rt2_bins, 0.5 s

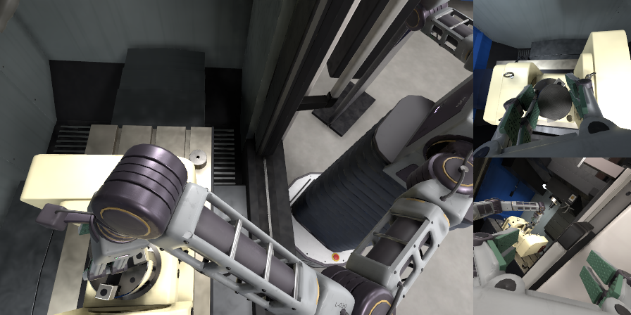R 343 -32 626, 27 96 -7, 90 -23 38, 112. L 443 835 400, 23 44 -87, 88 -47 0, 58. Camera 283 745 865, 22 -36 -90, -73 -68 10

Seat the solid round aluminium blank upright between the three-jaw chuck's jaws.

0 128 128 128 128 128 128 0 116 144 119 127 129 136 145
